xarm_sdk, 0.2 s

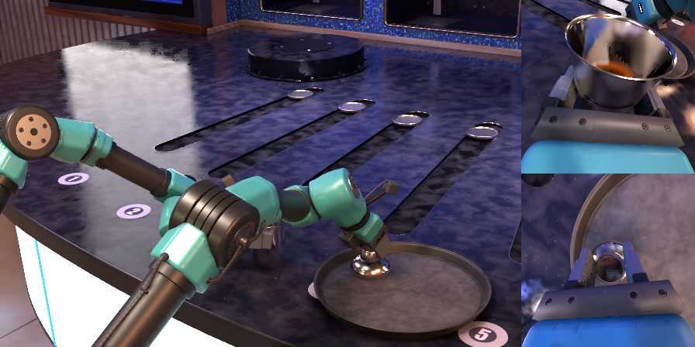R 877 -141 59, 57 -5 -82, -9 -100 0, 42. L 747 54 79, 73 -66 -17, -67 -74 0, 79. Camera -244 -1050 823, 62 69 -38, 73 -68 -5
right.set_servo_cartesian([876.8, -141.1, 59.4, 179.9, -35.0, -5.0])
right.set_gripper_position(377)
left.set_servo_cartesian([747.4, 54.3, 78.5, -178.8, -80.1, -43.4])
left.set_gripper_position(717)

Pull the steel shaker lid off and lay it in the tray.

right.set_servo_cartesian([880.8, -147.1, 72.4, 180.0, -35.1, -5.1])
right.set_gripper_position(267)
left.set_servo_cartesian([747.4, 54.5, 78.5, -178.6, -80.1, -43.5])
left.set_gripper_position(588)
